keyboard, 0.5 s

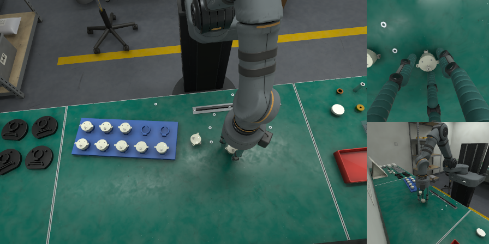R 130 700 223, 0 100 0, 86 0 52, 48. Base. Camera 1528, -4 91 41, 100 4 0

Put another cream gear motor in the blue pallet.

> x21
